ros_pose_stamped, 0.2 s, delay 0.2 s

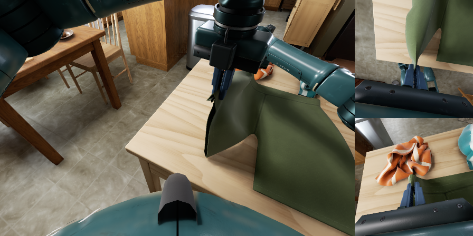R 715 -290 894, 59 -31 -75, -47 -89 1, 7. L 383 -86 1037, 0 0 -100, -53 -85 0, 4. Base. Head 0 48. Camera 108 0 1261, 67 0 -74, 0 -100 0
right_pose: {position: {x: 0.7151, y: -0.2904, z: 0.8940}, orientation: {x: 0.907, y: -0.223, z: 0.346, w: 0.089}}
right_gripper: {position: 0.0070}
left_pose: {position: {x: 0.3832, y: -0.0860, z: 1.0368}, orientation: {x: -0.961, y: 0.275, z: 0.002, w: 0.001}}
left_gripper: {position: 0.0040}
base: {forward: 0.0000, left: 0.0000, turn_left: 0.000}
head: {pan: 0.001, tilt: 0.837}

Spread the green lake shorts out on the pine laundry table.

right_pose: {position: {x: 0.7152, y: -0.2909, z: 0.8940}, orientation: {x: 0.907, y: -0.223, z: 0.346, w: 0.089}}
right_gripper: {position: 0.0074}
left_pose: {position: {x: 0.3828, y: -0.0863, z: 1.0372}, orientation: {x: -0.962, y: 0.275, z: 0.002, w: 0.002}}
left_gripper: {position: 0.0014}
base: {forward: -0.0257, left: -0.0390, turn_left: 0.017}
head: {pan: 0.002, tilt: 0.837}
